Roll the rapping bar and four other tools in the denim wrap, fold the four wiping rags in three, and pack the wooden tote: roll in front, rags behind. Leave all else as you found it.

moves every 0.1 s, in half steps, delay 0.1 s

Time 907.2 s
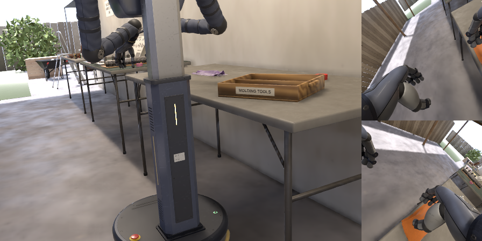C515 R455542757497600496422500563052t515513625i521580625m504580626r487581622l472582609e544501700 L424543719505600504578499438051t515486625i521420625m504420625r487420622l472418609e401519634

B552500500
B558500501
B564500501
B568500501
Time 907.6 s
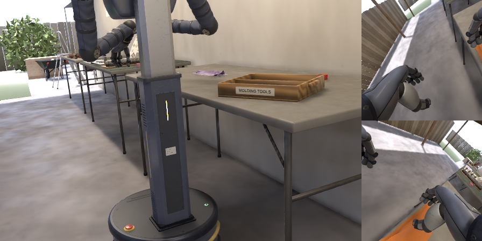C515 R445542778496600496422500562052t515513625i521580625m504580626r487581622l472582609e535501720 L415543739505600504578499438051t515486625i521420625m504420625r487420622l472418609e392519653

B570500501
B571500501
B572500501
B572500501
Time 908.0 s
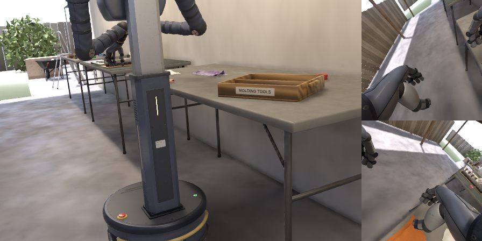C515 R432543805497600495422500562052t515513625i521580625m504580626r487581622l472582609e522501747 L402543767505600504579499438051t515486625i521420625m504420625r487420622l472418609e380519680

B571500501
B568500501
B564500501
B560500501
